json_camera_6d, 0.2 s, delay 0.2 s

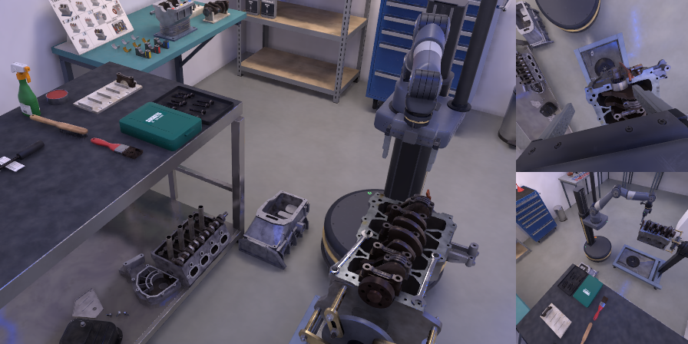R 403 -34 1369, -2 80 59, 87 30 -38, 110. Base. Camera 1864, 2 -80 -60
{"arm": {"position": [0.403, -0.034, 1.369], "rotation": [0.485, -0.513, 0.708, 0.874, 0.301, -0.381], "gripper": 0.110}, "base": [0.000, 0.000, 0.000]}

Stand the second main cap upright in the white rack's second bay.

{"arm": {"position": [0.404, -0.033, 1.369], "rotation": [0.485, -0.514, 0.708, 0.874, 0.301, -0.381], "gripper": 0.110}, "base": [0.076, 0.028, 0.025]}
